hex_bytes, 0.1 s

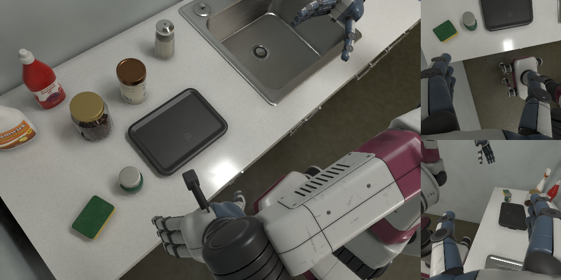R 361 554 535, -60 18 -78, -80 -12 59, 126, tips 0 -75 145, 23 74 147, 0 74 147, -23 74 147. L 65 547 91, -9 93 36, 90 -8 43, 126, tips 0 76 145, 23 -74 147, 0 -74 147, -23 -74 147. Camera 863, 13 91 39, 99 -15 0

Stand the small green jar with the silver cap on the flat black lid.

7FF8007FF8008008010008008008008008008008008008008008008008007FF8018017FF8020008007F380080080D80080080D80080080D800
